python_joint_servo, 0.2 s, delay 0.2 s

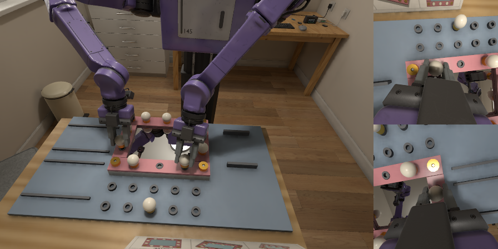R joints 117 47 40 111 -85 -55 75, 521 -233 901, 29 2 -96, 7 -100 0, 34. L joints 118 -5 36 91 -86 -36 100, 568 -15 903, 49 -9 -87, -20 -98 0, 34. Torso joints 790. Base. Camera 920 18 1398, -71 -6 -70, -11 99 3
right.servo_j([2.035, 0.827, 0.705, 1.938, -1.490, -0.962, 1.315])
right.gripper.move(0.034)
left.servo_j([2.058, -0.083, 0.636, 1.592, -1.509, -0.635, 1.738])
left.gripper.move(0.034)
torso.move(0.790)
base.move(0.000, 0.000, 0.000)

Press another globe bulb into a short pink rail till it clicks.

right.servo_j([2.030, 0.829, 0.703, 1.941, -1.501, -0.957, 1.319])
right.gripper.move(0.026)
left.servo_j([2.054, -0.085, 0.635, 1.589, -1.511, -0.633, 1.739])
left.gripper.move(0.026)
